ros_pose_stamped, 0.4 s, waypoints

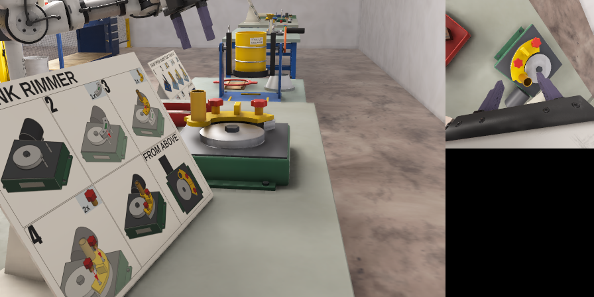R 726 -122 263, 31 -8 -95, 80 -52 31, 69. Base. Camera 929 -1251 369, -12 94 -31, 99 13 -1
pose: {position: {x: 0.7262, y: -0.1216, z: 0.2630}, orientation: {x: 0.864, y: 0.476, z: 0.119, w: 0.113}}
gripper: {position: 0.0689}
base: {forward: 0.0000, left: 0.0000, turn_left: 0.000}

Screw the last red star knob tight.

pose: {position: {x: 0.6712, y: -0.1168, z: 0.2931}, orientation: {x: 0.797, y: 0.584, z: 0.096, w: 0.124}}
gripper: {position: 0.0683}
base: {forward: 0.0001, left: 0.0000, turn_left: 0.000}
